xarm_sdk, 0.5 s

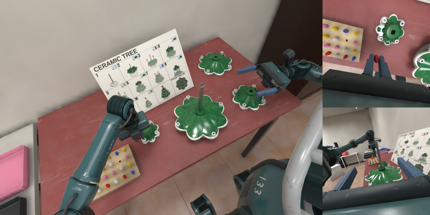R 407 -187 997, 17 98 10, 98 -17 0, 110. L 448 269 927, 0 0 -100, 0 -100 0, 14. Base. Camera 128 231 1518, 56 -13 -82, -43 -89 -15
right.set_servo_cartesian([407.4, -187.4, 996.7, 1.4, -84.1, -101.4])
right.set_gripper_position(850)
left.set_servo_cartesian([448.2, 269.4, 927.3, -179.8, 0.0, 0.2])
left.set_gripper_position(108)
base.move(0.0, 0.0, 0.0)

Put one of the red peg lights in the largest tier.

right.set_servo_cartesian([407.4, -187.5, 996.7, 1.5, -84.1, -101.4])
left.set_servo_cartesian([449.2, 157.0, 927.6, -180.0, 0.0, 0.2])
left.set_gripper_position(74)
